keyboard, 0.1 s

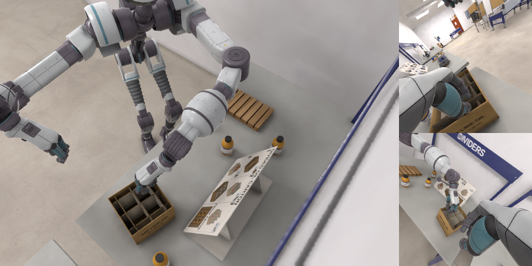R -470 838 497, -1 100 0, 92 1 -38, 14, tips 22 41 153, 34 75 155, 9 75 155. L -193 1080 496, -7 100 -3, 81 8 58, 7, tips 23 -48 153, 34 -77 155, 9 -76 154. Base. Camera 1213, 1 82 57, 100 -1 0

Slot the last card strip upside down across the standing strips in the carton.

R> x1 L> r5 thumb -2 0 0 index -1 0 0 middle -1 -1 0
